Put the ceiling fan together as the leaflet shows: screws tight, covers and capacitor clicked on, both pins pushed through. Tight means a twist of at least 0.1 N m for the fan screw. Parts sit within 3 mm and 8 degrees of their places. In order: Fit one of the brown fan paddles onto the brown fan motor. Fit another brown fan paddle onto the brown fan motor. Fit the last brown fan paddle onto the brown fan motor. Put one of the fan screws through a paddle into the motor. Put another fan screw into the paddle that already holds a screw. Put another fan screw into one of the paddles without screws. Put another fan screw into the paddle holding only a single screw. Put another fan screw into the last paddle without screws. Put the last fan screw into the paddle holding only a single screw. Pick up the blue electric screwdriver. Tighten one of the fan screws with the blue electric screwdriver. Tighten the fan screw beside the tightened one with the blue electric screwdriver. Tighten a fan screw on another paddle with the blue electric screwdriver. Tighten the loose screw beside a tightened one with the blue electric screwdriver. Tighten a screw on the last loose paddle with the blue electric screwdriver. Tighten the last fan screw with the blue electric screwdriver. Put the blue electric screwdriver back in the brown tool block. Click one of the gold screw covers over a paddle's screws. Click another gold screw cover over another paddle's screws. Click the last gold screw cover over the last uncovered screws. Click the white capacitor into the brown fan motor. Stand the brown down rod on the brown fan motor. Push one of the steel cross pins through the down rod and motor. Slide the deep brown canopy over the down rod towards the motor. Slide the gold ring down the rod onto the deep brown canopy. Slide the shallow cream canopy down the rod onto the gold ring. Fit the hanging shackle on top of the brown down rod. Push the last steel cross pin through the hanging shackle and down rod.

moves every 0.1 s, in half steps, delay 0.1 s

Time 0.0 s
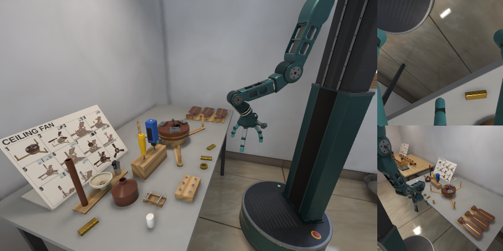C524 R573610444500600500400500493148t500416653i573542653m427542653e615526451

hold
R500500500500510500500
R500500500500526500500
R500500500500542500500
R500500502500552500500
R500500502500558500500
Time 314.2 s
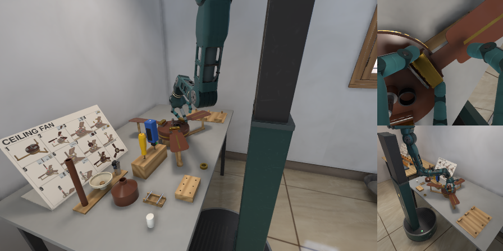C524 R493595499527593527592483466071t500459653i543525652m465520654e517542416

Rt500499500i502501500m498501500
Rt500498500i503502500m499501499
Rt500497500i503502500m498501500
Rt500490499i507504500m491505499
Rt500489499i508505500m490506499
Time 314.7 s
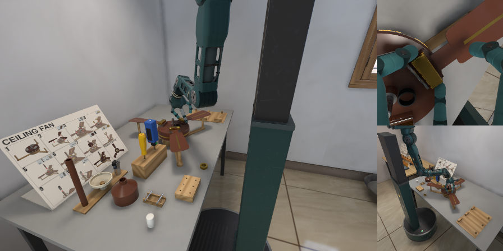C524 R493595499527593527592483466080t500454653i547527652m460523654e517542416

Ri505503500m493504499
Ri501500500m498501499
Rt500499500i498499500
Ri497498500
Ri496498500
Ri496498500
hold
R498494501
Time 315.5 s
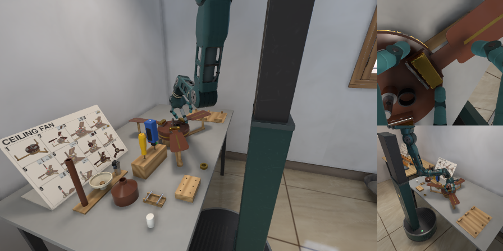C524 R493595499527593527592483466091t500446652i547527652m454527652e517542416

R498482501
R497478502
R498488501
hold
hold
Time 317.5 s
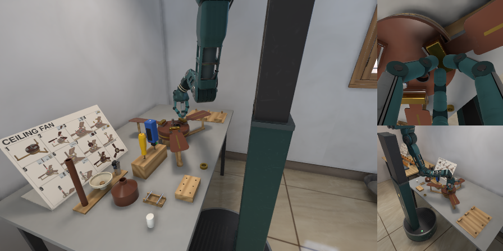C524 R490591496500600500595500468006t500489652i510506652m490506652e518539425

Rt500501500i498499499m502499499
Rt500504498i495497497m505497497
Rt500500501i500500501m499500500
Rt500501500i499500500m501500500
Rt500503498i496498498m504498498
R500502500t500499500i501500500m499500501
R500512500
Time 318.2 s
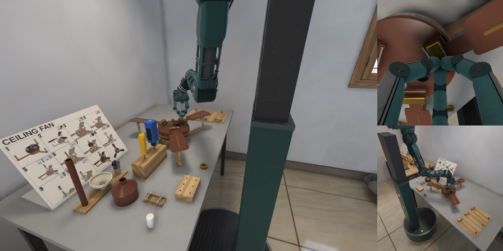C524 R490592496500600500595500468000t500492651i507504651m493504651e518539425

R502518499i502501501
R502516499
R500510500
R500510500i500500501
R501510502
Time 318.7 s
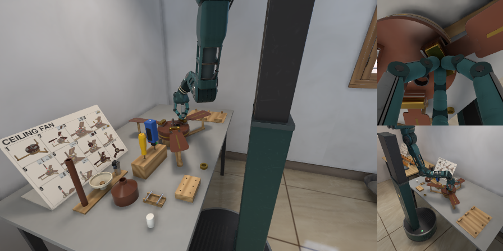C524 R490594496500600501595500468004t500490652i509505652m491505652e518539425

Rt500498501m499500501
hold
hold
R500498500t500493501i505503501m495503501
R500486500t500486501i511507501m489507501
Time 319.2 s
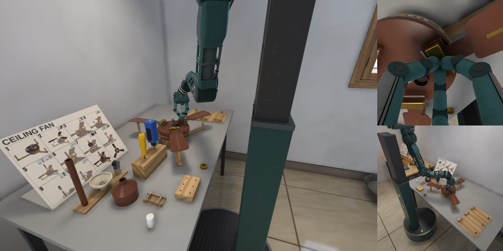C524 R490594496500600501595500468005t500489652i509505652m490506652e518539425

R500478503507500492500t500481500i516509500m484509500
R502478503515500484500t500483500i516509500m485509500
R507484502520502477500t500485500i515509500m485509500
R509490506521502474500t500485500i515509500m485508500
R509498508520500477500t500484500i515509500m485509500
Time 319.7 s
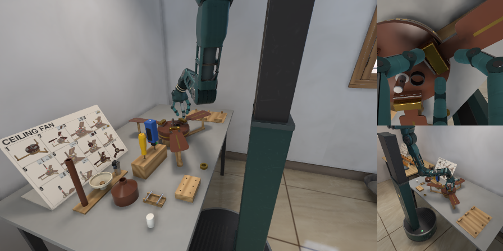C524 R492590497515598513594490467056t500463653i531518653m469518653e517541421

R507502510517500480500t500488500i512507500m488507500
R505504506512500486500i507504500m493504500
R502504503508500491500
hold
hold
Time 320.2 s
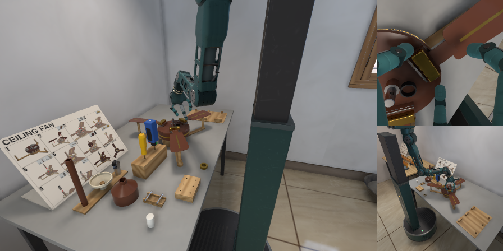C524 R493591499526594523592483465081t500451653i542524653m458524653e516541418

hold
R502508499500504500500
R502514496500506500500
R502518496
R502518499
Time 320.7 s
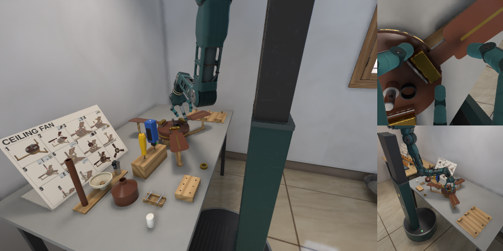C524 R494593499526594522591483463081t500451653i542525653m458524653e517541417

R502516499
R500512500
hold
hold
R500500500
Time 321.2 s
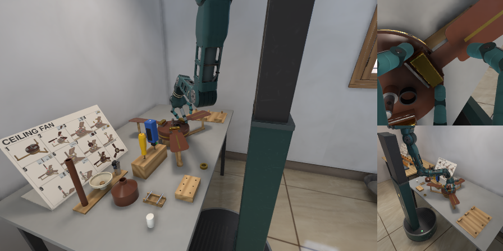C524 R494595498526594522591483463081t500451653i542525653m458524653e517541417

hold
Rt500510500m509495500
Rm510494500
Rm510494500
Rt500504500m509495500
Rt500506499m510494499
Rt500508499
Rt500510498
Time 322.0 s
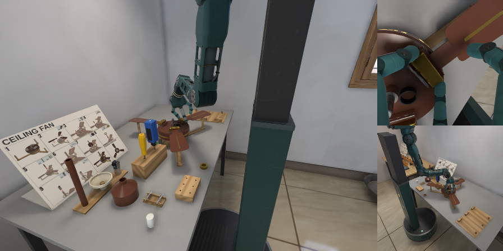C524 R494595498526594522591483463070t500460653i542525653m465520654e517541417

Rt500512497
Rt500513496
Rt500514496
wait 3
R503498500
R503496500
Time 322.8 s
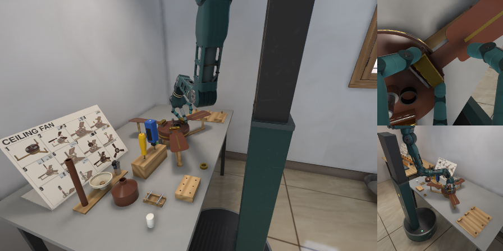C524 R494595499526594522591483463069t500462652i542525653m463521654e517541417

R503496500
hold
hold
hold
R502488499
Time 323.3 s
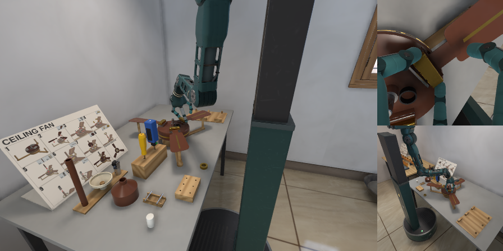C524 R494595499526594522591483463069t500463652i542525653m463521654e517541417

R503478500
R500472503
R498476501
R498484501
R498494501499500498500
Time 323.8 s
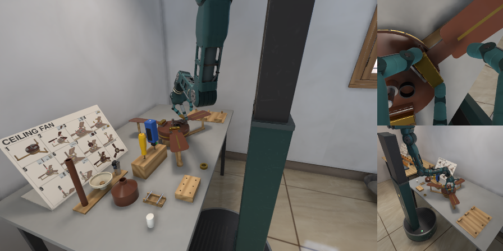C524 R494590499526594522591483463069t500464652i542525653m462522654e517541418

hold
R500500500
hold
hold
R497510500501494502500
R494520499501490504500
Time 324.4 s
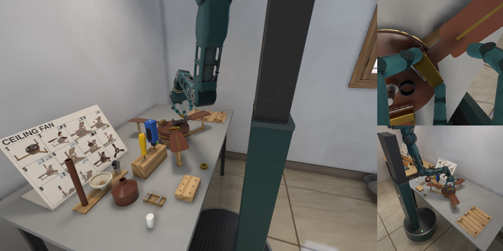C524 R494589499527594522591483463069t500464652i542525653m462522654e517541418

R497524500501490504500
R500520500
R499516498
R499514498
R499512498
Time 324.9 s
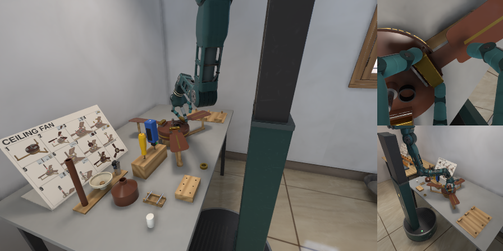C524 R493595499523594524594485468069t500464652i542525653m462522654e517541417

R500510497
R500512497
R500514497
Rt500497501
Rt500495501
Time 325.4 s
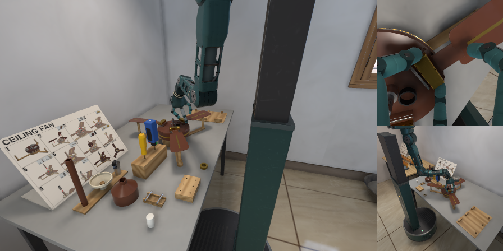C524 R493596499523594524594485468069t500463652i542525653m463521654e517541417

Rt500494501
Rt500498501
Rt500502500
R498498504t500508500
R499494506
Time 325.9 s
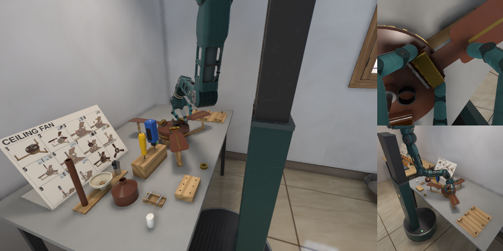C524 R494597498523594523594485468070t500457653i542525653m467519653e517541417

R499490506
R501488504t500506497
Rt500508496
R500492503
Rt500510496
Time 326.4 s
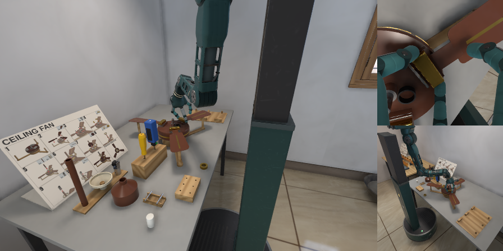C524 R493595499523594524594485468070t500459652i542525653m466520654e517541417

Rt500512496
R500498500t500513497
R500488500
R500478500
R500474500
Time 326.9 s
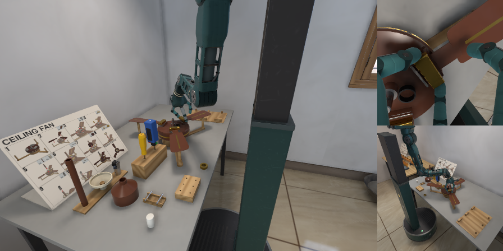C524 R493593499523594524594485468069t500463651i542525653m463521654e517541417

R502476499
R502484499
hold
hold
hold
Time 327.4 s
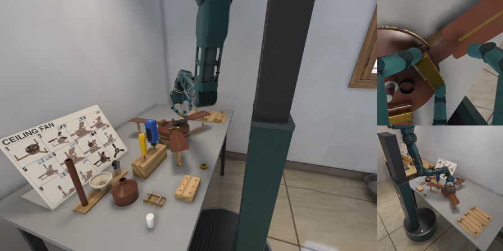C524 R494589499523594524594485468069t500463651i542525653m463522654e517541417

R497510502499496498500
R494520502497494500500
R494524502
R496522501
R497520500
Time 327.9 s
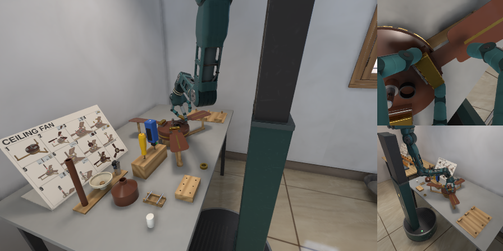C524 R493594499523595523594484471069t500463651i542525653m463522654e517541418

R500516500
R502512499500498500500
R502510499
R502512499
R502514499
